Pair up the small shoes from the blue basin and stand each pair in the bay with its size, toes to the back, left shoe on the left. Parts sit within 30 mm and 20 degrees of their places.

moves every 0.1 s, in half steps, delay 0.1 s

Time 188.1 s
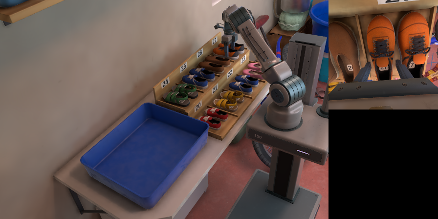C538 R572737681501600500558500581066e571651597

R498408498
R500414498
R500428500500500500540
R502446502500500500540
R500460500498500500540
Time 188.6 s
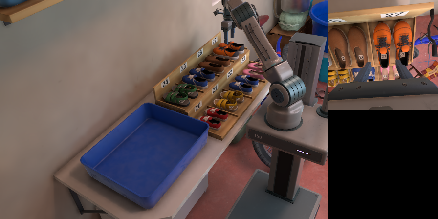C538 R571715681501600500558500581070e574645594

R500478500
R500492500500500500500
hold
hold
hold
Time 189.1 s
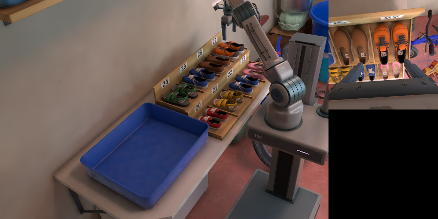C538 R572710681501600499558500581110e575644594

hold
hold
hold
hold
hold
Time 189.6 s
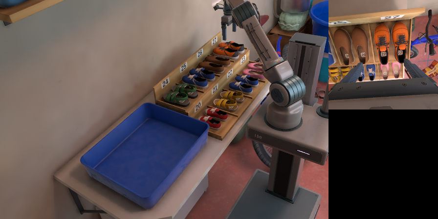C538 R572710681501600499558500581110e575644594

hold
hold
hold
hold
hold
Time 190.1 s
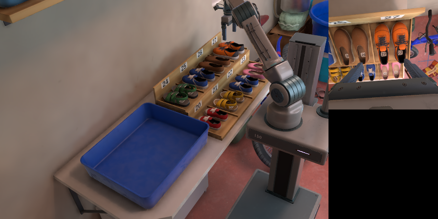C538 R572710681501600499558500581110e575644594

done
